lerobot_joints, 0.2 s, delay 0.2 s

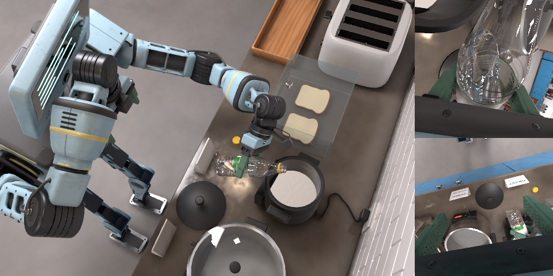R joints 144 8 -67 93 -53 112 -80, 299 10 472, 0 0 -100, 0 100 0, 110. L joints 81 26 -40 75 -85 88 24, 583 106 189, -5 -75 -66, -20 -64 74, 63. Torso joints 452. Camera 781 -331 1367, -26 37 -89, 90 42 -9
{"right_j1.pos": 144.3, "right_j2.pos": 7.5, "right_j3.pos": -66.6, "right_j4.pos": 92.7, "right_j5.pos": -52.9, "right_j6.pos": 111.9, "right_j7.pos": -80.4, "right_grip.pos": 100, "left_j1.pos": 81.4, "left_j2.pos": 26.1, "left_j3.pos": -40.2, "left_j4.pos": 74.7, "left_j5.pos": -84.9, "left_j6.pos": 87.7, "left_j7.pos": 24.2, "left_grip.pos": 58, "t1.pos": 451.8}

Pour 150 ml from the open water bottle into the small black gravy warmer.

{"right_j1.pos": 144.3, "right_j2.pos": 7.5, "right_j3.pos": -66.6, "right_j4.pos": 92.7, "right_j5.pos": -52.9, "right_j6.pos": 111.9, "right_j7.pos": -80.4, "right_grip.pos": 100, "left_j1.pos": 82.4, "left_j2.pos": 24.9, "left_j3.pos": -40.2, "left_j4.pos": 71.2, "left_j5.pos": -81.8, "left_j6.pos": 90.8, "left_j7.pos": 26.8, "left_grip.pos": 49, "t1.pos": 451.9}
